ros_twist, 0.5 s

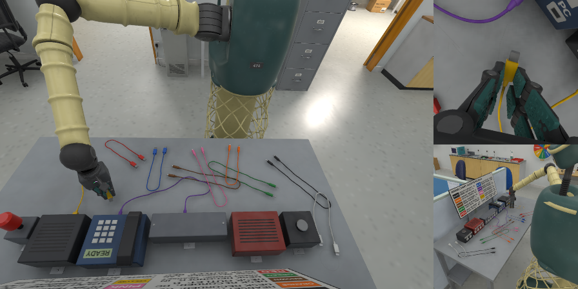R 665 -605 874, -1 0 -100, 49 -87 -1, 15. Base. Camera 1024 -234 1593, -64 7 -77, 3 100 6

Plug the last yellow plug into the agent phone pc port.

twist: {linear: {x: 0.042, y: 0.026, z: -0.014}, angular: {x: -0.01, y: 0.00, z: -0.62}}
gripper: {position: 0.000}
cmd_vel: {linear: {x: 0.000, y: 0.000}, angular: {z: 0.000}}
